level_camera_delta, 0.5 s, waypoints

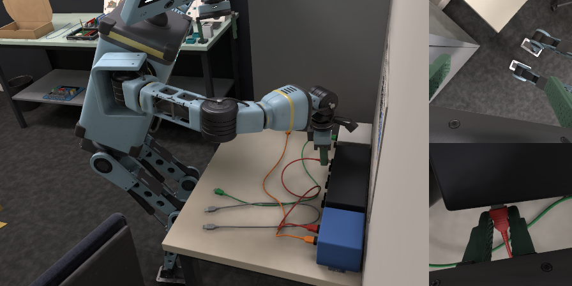R 256 769 976, 7 100 -2, -27 0 -96, 19. L -41 497 1394, 6 95 -32, -99 0 -17, 110. Base. Camera 819, -6 56 82, 99 11 0

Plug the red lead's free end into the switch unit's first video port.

R506499498498508493481 L500500500500500500500 B500500500
